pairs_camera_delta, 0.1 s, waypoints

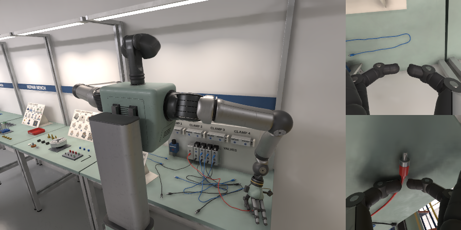R 395 500 967, -23 97 4, 16 8 -98, 7, tips 0 -12 127, 23 96 135, 0 13 130, -23 100 131. L -371 73 1514, 11 93 35, -66 -20 73, 11, tips 0 15 129, 23 -101 130, 0 -14 131, -23 -101 130. Base. Camera 793, -5 -95 -31

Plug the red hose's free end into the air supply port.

R: position x=+0 y=+0 z=+1 rotation rx=+0.0 ry=+0.1 rz=+0.0 grip=+7 thumb thumb_x=+0 thumb_y=-7 thumb_z=+2 index index_x=+0 index_y=+3 index_z=-3 middle middle_x=+0 middle_y=+1 middle_z=+1 ring ring_x=+0 ring_y=+2 ring_z=-2 | L: position x=+0 y=+0 z=+0 rotation rx=-0.1 ry=+0.0 rz=+0.2 grip=+1 thumb thumb_x=+0 thumb_y=+1 thumb_z=+0 index index_x=+0 index_y=-2 index_z=-1 middle middle_x=+0 middle_y=+0 middle_z=+0 ring ring_x=+0 ring_y=-2 ring_z=-1 | base forward=+0 left=+0 turn_left=+0.0
